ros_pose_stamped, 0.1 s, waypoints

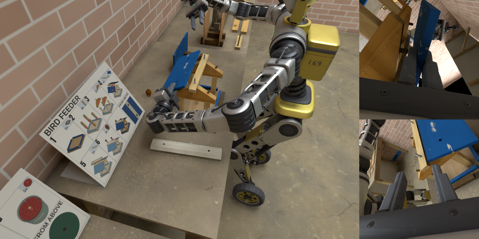R 462 -54 309, -34 86 -37, 75 2 -66, 40. L 436 313 202, 10 -99 0, 50 5 86, 10. Base. Camera 135 1004 794, 26 -64 -72, -93 -37 0
right_pose: {position: {x: 0.4620, y: -0.0539, z: 0.3092}, orientation: {x: -0.692, y: -0.455, z: -0.113, w: 0.548}}
right_gripper: {position: 0.0397}
left_pose: {position: {x: 0.4359, y: 0.3131, z: 0.2016}, orientation: {x: 0.673, y: 0.219, z: -0.149, w: 0.691}}
left_gripper: {position: 0.0097}
base: {forward: 0.0000, left: 0.0000, turn_left: 0.000}

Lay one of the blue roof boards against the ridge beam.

right_pose: {position: {x: 0.4619, y: -0.0541, z: 0.3088}, orientation: {x: -0.689, y: -0.461, z: -0.110, w: 0.547}}
left_pose: {position: {x: 0.4344, y: 0.3127, z: 0.2001}, orientation: {x: 0.672, y: 0.216, z: -0.149, w: 0.693}}
left_gripper: {position: 0.0000}
base: {forward: -0.0002, left: 0.0000, turn_left: 0.000}
